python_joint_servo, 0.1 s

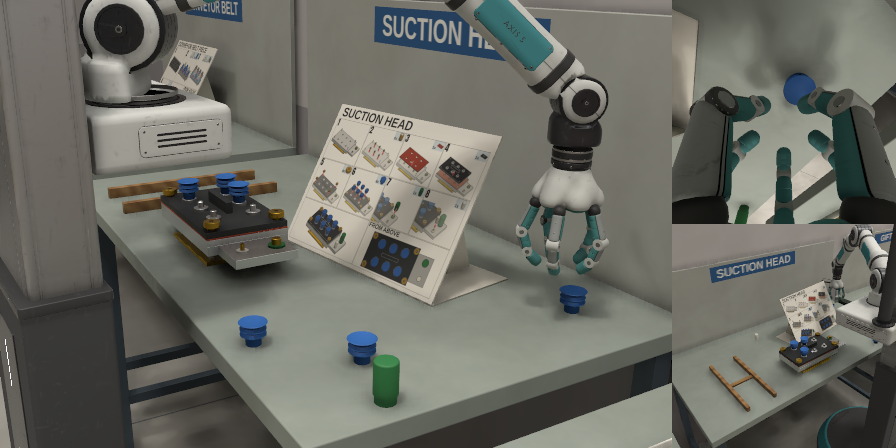R joints 33 60 73 0 48 83, 607 -347 95, -1 1 -100, -43 -90 0, 56, tips 0 -35 146, 34 -11 147, 22 29 146, -21 29 147, -35 -12 146. Torso joints 783. Base. Camera -300 -1115 526, 51 80 -31, 84 -54 0
arm.servo_j([0.568, 1.048, 1.266, 0.004, 0.839, 1.444])
arm.gripper.move(0.056)
arm.move_thumb(0.000, -0.035, 0.146)
arm.move_index(0.034, -0.011, 0.147)
arm.move_middle(0.022, 0.029, 0.146)
arm.move_ring(-0.021, 0.029, 0.147)
arm.move_little(-0.035, -0.012, 0.146)
torso.move(0.783)
base.move(0.000, 0.000, 0.000)

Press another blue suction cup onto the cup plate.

arm.servo_j([0.556, 1.137, 1.123, 0.005, 0.878, 1.454])
arm.move_index(0.034, -0.011, 0.146)
